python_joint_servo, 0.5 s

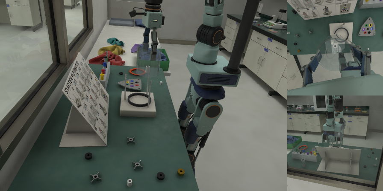R joints -33 5 -2 112 1 63 18, 365 208 328, -1 1 -100, 22 -97 -1, 109. Torso joints 458. Base. Camera 443 1136 642, -7 -86 -50, -100 3 8
arm.servo_j([-0.581, 0.094, -0.035, 1.952, 0.016, 1.098, 0.313])
arm.gripper.move(0.109)
torso.move(0.458)
base.move(0.000, 0.000, 0.000)

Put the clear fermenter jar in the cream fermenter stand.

arm.servo_j([-0.489, 0.161, -0.094, 2.046, 0.018, 0.938, 0.200])
arm.gripper.move(0.096)
